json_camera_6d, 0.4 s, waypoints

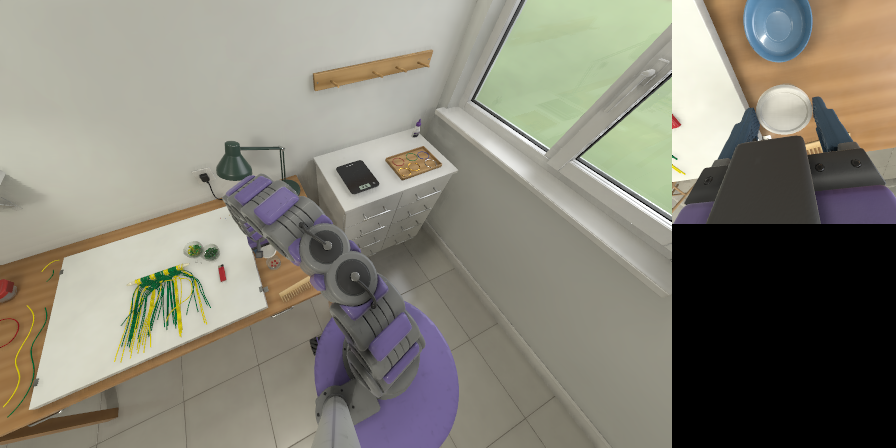R -298 113 976, 0 55 84, 92 -32 21, 69. Camera 981, 0 -55 -84
{"arm": {"position": [-0.298, 0.113, 0.976], "rotation": [-0.383, -0.772, 0.507, 0.924, -0.322, 0.208], "gripper": 0.069}}

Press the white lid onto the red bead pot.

{"arm": {"position": [-0.296, 0.115, 0.977], "rotation": [-0.384, -0.771, 0.509, 0.923, -0.318, 0.215], "gripper": 0.059}}
